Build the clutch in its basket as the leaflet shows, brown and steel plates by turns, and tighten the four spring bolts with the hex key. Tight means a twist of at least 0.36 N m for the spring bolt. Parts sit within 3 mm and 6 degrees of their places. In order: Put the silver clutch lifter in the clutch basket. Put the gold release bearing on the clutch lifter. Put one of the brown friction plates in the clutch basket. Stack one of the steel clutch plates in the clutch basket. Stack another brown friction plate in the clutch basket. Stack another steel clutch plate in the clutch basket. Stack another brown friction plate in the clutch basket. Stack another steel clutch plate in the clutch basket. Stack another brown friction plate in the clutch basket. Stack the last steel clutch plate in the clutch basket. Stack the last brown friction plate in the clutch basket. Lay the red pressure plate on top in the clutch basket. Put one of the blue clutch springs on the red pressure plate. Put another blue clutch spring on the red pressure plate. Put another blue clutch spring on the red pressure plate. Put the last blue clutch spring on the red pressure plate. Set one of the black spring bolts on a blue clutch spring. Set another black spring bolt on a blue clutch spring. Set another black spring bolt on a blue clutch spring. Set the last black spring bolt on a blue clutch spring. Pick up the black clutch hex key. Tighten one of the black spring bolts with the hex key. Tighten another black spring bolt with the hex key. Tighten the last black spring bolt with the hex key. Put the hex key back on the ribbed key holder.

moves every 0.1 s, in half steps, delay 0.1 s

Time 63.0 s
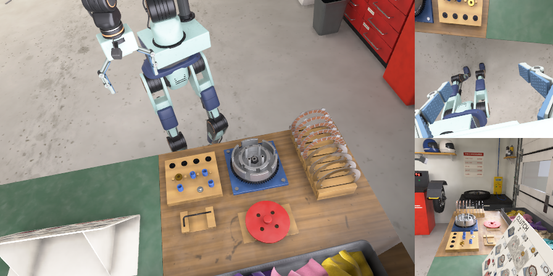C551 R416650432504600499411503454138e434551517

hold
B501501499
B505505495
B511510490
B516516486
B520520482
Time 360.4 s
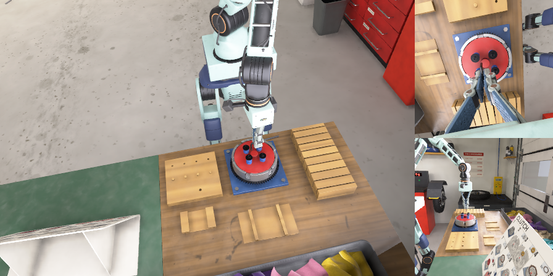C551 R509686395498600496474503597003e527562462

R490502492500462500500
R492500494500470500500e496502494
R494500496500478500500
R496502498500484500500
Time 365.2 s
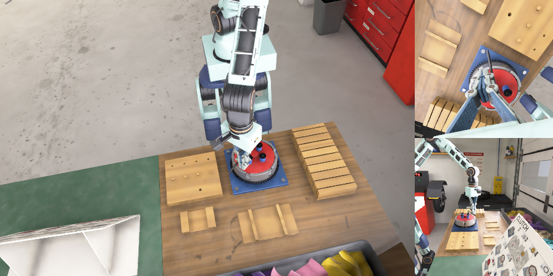C551 R494692379501600497423503564000e519569447

R520500595500482502500
R564500572502484502500
R591500540502484500500
R594502490502482500500
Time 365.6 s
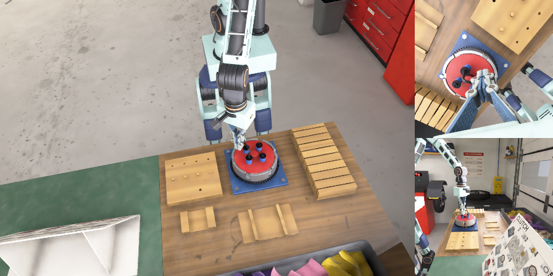C551 R497692397501600495416504553000e516560459

R583502448502482500500
R542504413502484500500
R498502400500484500500
R450502417500484498500
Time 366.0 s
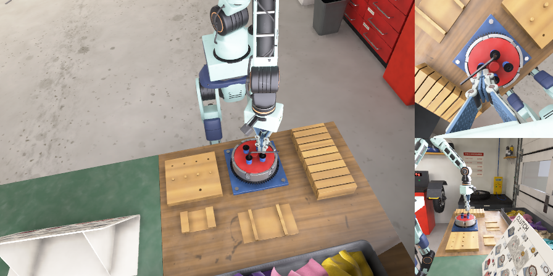C551 R513692387501600497409502542000e523565455

R417500444498482498500
R402500492498482498500
R411498540498484500500
R442498577498484500500e473462545
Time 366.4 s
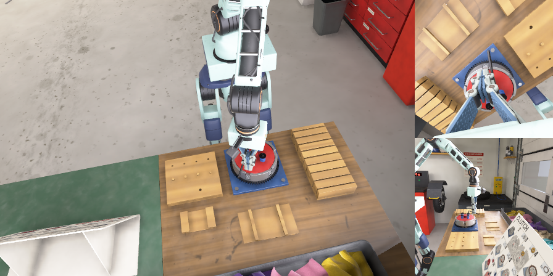C551 R498693375502600498404503529000e516569446

R482498598498482500500
R532498591500482502500
R570498568502484502500
R595500524502484502500
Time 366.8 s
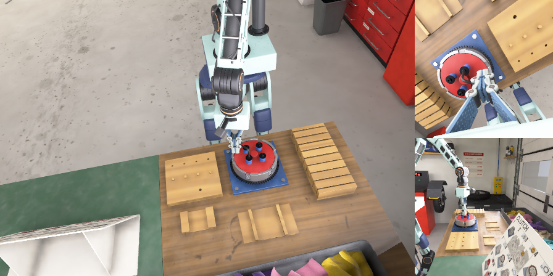C551 R493692392503600496401504517000e512561457

R597500478502482500500
R570498432502482500500
R534500405502484500500
R482502406500484498500
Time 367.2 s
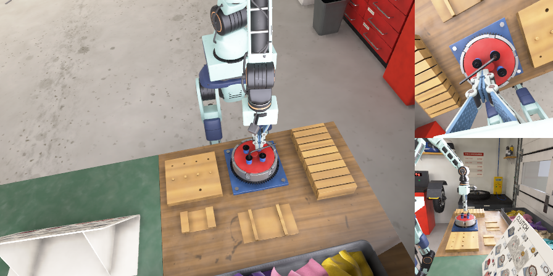C551 R512692389502600497400502504000e519562457

R442502423500482498500
R411500462498482498500
R402502506498484498500
R419500552498484500500
